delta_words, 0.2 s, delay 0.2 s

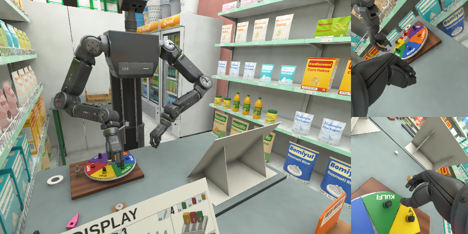R -229 437 665, 0 100 0, 47 0 -88, 29, tips 15 20 105, 20 62 106, 5 61 106, -9 34 55, -18 34 49. L -90 451 857, 0 100 0, 76 0 65, 6, tips 12 -29 105, 20 -46 106, 5 -49 105, -9 -36 49, -18 -34 44. Base. Camera 540, 1 32 95, 100 -3 0

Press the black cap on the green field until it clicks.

R left 67 down 19 near 95 cw 10 open 2t498498500i500500500m500500500l500500500 L left 89 up 11 near 17 tipaway 0 close 6t501491498i499506498m500503499r500500500l500500500 B500500500
